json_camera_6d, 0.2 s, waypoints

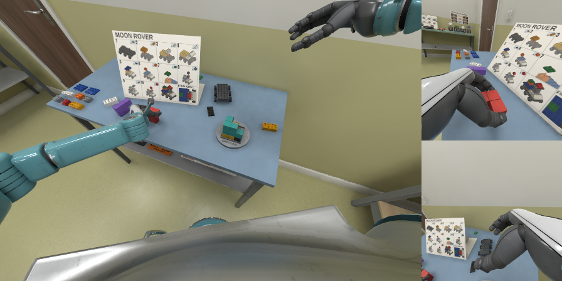R 208 -249 340, -77 16 61, 25 -81 53, 68, tips 15 5 125, 21 88 126, 4 88 126. L -258 -131 625, 32 -23 92, 91 34 -23, 50, tips 15 -14 124, 21 -79 125, 4 -79 125. Base. Camera 527, 0 -55 -83
{"right": {"position": [0.208, -0.249, 0.340], "rotation": [-0.581, -0.566, -0.585, 0.250, -0.808, 0.534], "gripper": 0.068, "thumb": [0.015, 0.005, 0.125], "index": [0.021, 0.088, 0.126], "middle": [0.004, 0.088, 0.126]}, "left": {"position": [-0.258, -0.131, 0.625], "rotation": [0.264, -0.911, -0.316, 0.911, 0.343, -0.229], "gripper": 0.050, "thumb": [0.015, -0.014, 0.124], "index": [0.021, -0.079, 0.125], "middle": [0.004, -0.079, 0.125]}, "base": [0.000, 0.000, 0.000]}

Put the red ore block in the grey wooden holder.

{"right": {"position": [0.208, -0.249, 0.340], "rotation": [-0.587, -0.558, -0.587, 0.236, -0.811, 0.536], "gripper": 0.068, "thumb": [0.015, 0.005, 0.125], "index": [0.021, 0.089, 0.126], "middle": [0.004, 0.088, 0.126]}, "left": {"position": [-0.243, -0.166, 0.604], "rotation": [0.264, -0.911, -0.316, 0.911, 0.343, -0.229], "gripper": 0.036, "thumb": [0.016, -0.031, 0.121], "index": [0.021, -0.067, 0.123], "middle": [0.004, -0.073, 0.123]}, "base": [0.000, 0.000, 0.001]}
